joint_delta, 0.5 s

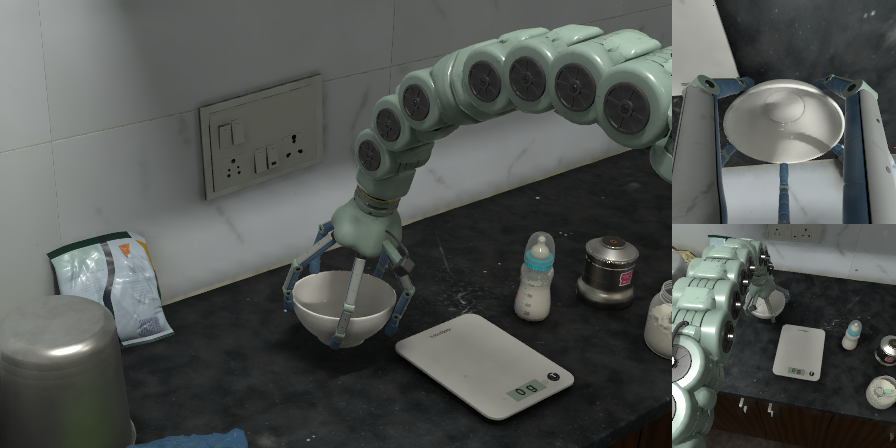R joints 6 26 -5 11 2 14 -29, 722 5 95, 30 1 -95, 82 51 27, 138, tips 0 -78 191, 69 -22 192, 43 59 192, -44 60 192, -70 -23 192. Torso joints 305. Camera -272 813 884, 70 -55 -46, -61 -79 4

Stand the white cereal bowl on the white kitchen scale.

R547455544570555457316485t500513501i487505501m491487501r511485501l512504501
